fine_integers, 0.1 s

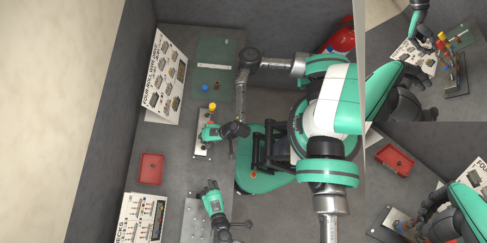R 458 98 210, 0 1 -100, 100 0 0, 11, tips 15 32 124, 24 59 126, 6 59 125, -10 42 57, -22 41 51. L 418 304 208, 14 -38 -91, -32 86 -40, 37, tips 15 -21 124, 24 -73 125, 6 -73 125, -10 -41 66, -21 -40 59. Base. Camera 493 336 1281, 8 -28 -96, -99 -13 -5
45849,9770,20992,-22216,-22174,-103,1148,1509,3247,12441,2370,5888,12572,633,5902,12532,-995,4194,5653,-2167,4131,5144,41807,30408,20813,-5277,29551,-6243,3748,1472,-2054,12417,2428,-7289,12525,621,-7314,12507,-1015,-4067,6573,-2098,-3952,5913,0,0,0

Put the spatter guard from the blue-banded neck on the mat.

45888,9115,21856,-22217,-22177,-104,0,1614,4454,12078,2230,5198,12353,599,5345,12313,-1003,4209,5615,-2097,4045,5228,41800,30403,20822,-5275,29550,-6241,4106,1472,-1854,12417,2328,-7489,12525,621,-7514,12507,-1016,-4065,6539,-2076,-3949,5909,6,-1,0
